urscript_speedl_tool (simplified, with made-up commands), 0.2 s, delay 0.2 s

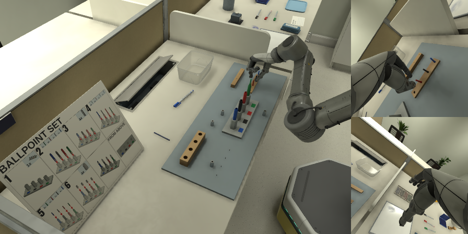R 478 447 1380, 0 100 0, -89 0 46, 104, tips 9 -10 133, 25 112 135, 7 113 135, -11 113 131. L 359 798 1105, -21 97 -8, 67 8 -74, 5, tips 16 -35 134, 17 -66 136, 7 -47 80, -11 -44 71. Base. Camera 865, 0 69 73, 100 -1 0

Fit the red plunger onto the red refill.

right: speedl(in_tool([0.000, 0.000, 0.000, 0.00, 0.00, 0.00]), a=5)
right: rq_move(0)
right: set_thumb([0.000, 0.000, 0.000])
right: set_index([0.000, 0.000, 0.000])
right: set_middle([0.000, 0.000, 0.000])
right: set_ring([0.000, 0.000, 0.000])
left: speedl(in_tool([0.004, 0.005, 0.018, 0.00, 0.00, 0.00]), a=5)
left: rq_move(254)
left: set_thumb([0.005, -0.025, 0.000])
left: set_index([0.000, 0.020, 0.000])
left: set_middle([0.000, 0.000, 0.000])
left: set_ring([0.000, 0.000, 0.000])
set_base([0.000, 0.000, 0.00])
